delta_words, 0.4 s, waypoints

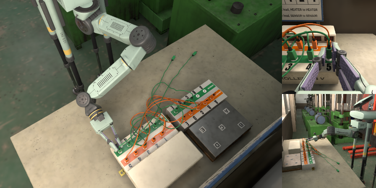R -90 916 297, 59 21 -78, -80 0 -60, 13. Base. Camera 1009, 1 86 52, 100 -1 0

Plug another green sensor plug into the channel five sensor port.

R down 11 tipaway 1 tipleft 1 close 13
